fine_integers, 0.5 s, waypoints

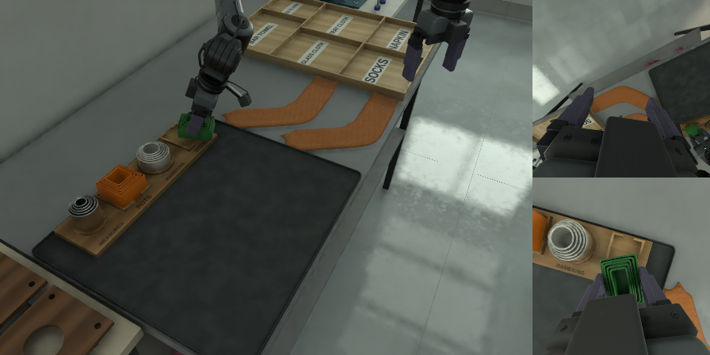R 131 -494 81, -22 -34 -91, -90 44 5, 61. L 390 -38 271, 0 0 -100, 0 -100 0, 94. Base. Camera 992 -665 744, -65 28 -71, 39 92 0
13053,-49423,8128,14689,-23245,2473,6113,39027,-3787,27092,-31411,0,-4,9400,0,0,0

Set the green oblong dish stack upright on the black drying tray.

10965,-52038,8263,10304,-24972,1435,5326,39032,-3833,27096,-31416,0,0,9400,6,-3,3
